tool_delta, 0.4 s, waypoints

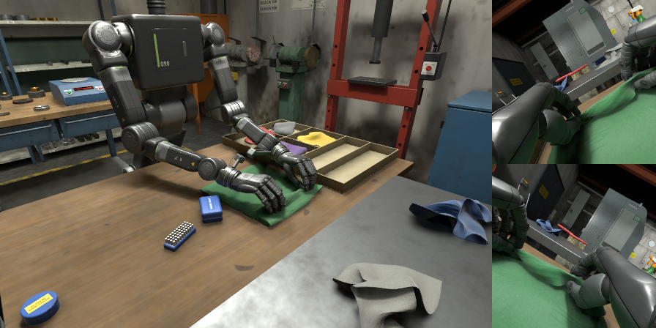R 82 450 694, 61 74 -28, 59 -66 -46, 0, tips 18 46 121, 21 62 126, 3 60 126, -13 53 121, -27 55 109. L 174 449 789, 30 74 -61, -47 66 58, 0, tips 16 -46 121, 20 -62 126, 4 -60 125, -12 -54 122, -27 -56 109. Base. Camera 1272, -1 42 91, 100 2 0

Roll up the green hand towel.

R502497492502500500519t497483503i500499499m501502499r500510500l499509500 L501502492498500500519t498517504i500501499m500499499r500493500l500492500
